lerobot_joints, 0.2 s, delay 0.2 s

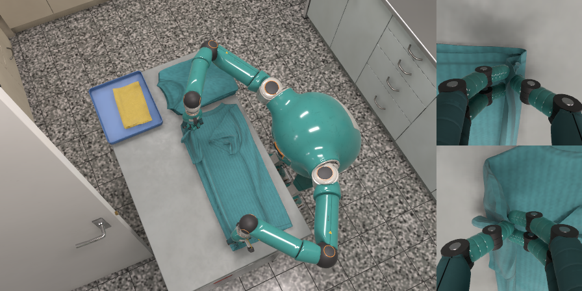R joints 118 90 -66 115 -74 96 59, 468 -276 94, 7 0 -100, -100 7 -7, 0, tips 0 -3 142, 12 8 146, -12 5 144. L joints 112 86 -66 111 96 -89 -130, 521 273 57, 17 0 -99, 98 -5 17, 0, tips 0 9 143, 12 -8 145, -12 -8 145. Torso joints 342. Base. Camera 724 538 1794, -17 -36 -92, -89 45 -1
{"right_j1.pos": 117.8, "right_j2.pos": 89.7, "right_j3.pos": -66.0, "right_j4.pos": 115.3, "right_j5.pos": -74.4, "right_j6.pos": 96.4, "right_j7.pos": 59.0, "right_grip.pos": 0, "right_thumb_x.pos": 0.0, "right_thumb_y.pos": -3.4, "right_thumb_z.pos": 142.2, "right_index_x.pos": 11.5, "right_index_y.pos": 7.5, "right_index_z.pos": 145.7, "right_middle_x.pos": -11.5, "right_middle_y.pos": 4.6, "right_middle_z.pos": 144.4, "left_j1.pos": 111.7, "left_j2.pos": 85.8, "left_j3.pos": -65.9, "left_j4.pos": 111.4, "left_j5.pos": 95.6, "left_j6.pos": -89.2, "left_j7.pos": -130.1, "left_grip.pos": 0, "left_thumb_x.pos": 0.0, "left_thumb_y.pos": 8.6, "left_thumb_z.pos": 143.3, "left_index_x.pos": 11.5, "left_index_y.pos": -7.6, "left_index_z.pos": 144.7, "left_middle_x.pos": -11.5, "left_middle_y.pos": -7.6, "left_middle_z.pos": 144.7, "t1.pos": 342.5, "forward.pos": 0.0, "left.pos": 0.0, "turn_left.pos": 0.0}

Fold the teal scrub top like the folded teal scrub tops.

{"right_j1.pos": 115.6, "right_j2.pos": 94.6, "right_j3.pos": -64.5, "right_j4.pos": 125.1, "right_j5.pos": -74.0, "right_j6.pos": 92.7, "right_j7.pos": 57.2, "right_grip.pos": 0, "right_thumb_x.pos": 0.0, "right_thumb_y.pos": 6.4, "right_thumb_z.pos": 137.3, "right_index_x.pos": 11.5, "right_index_y.pos": -2.6, "right_index_z.pos": 141.3, "right_middle_x.pos": -11.5, "right_middle_y.pos": -2.9, "right_middle_z.pos": 140.9, "left_j1.pos": 109.3, "left_j2.pos": 90.9, "left_j3.pos": -64.9, "left_j4.pos": 119.5, "left_j5.pos": 93.5, "left_j6.pos": -84.8, "left_j7.pos": -126.8, "left_grip.pos": 0, "left_thumb_x.pos": 0.0, "left_thumb_y.pos": -3.3, "left_thumb_z.pos": 137.4, "left_index_x.pos": 11.5, "left_index_y.pos": 0.4, "left_index_z.pos": 141.4, "left_middle_x.pos": -11.5, "left_middle_y.pos": 0.6, "left_middle_z.pos": 141.6, "t1.pos": 342.5, "forward.pos": 0.1, "left.pos": -0.1, "turn_left.pos": 0.0}
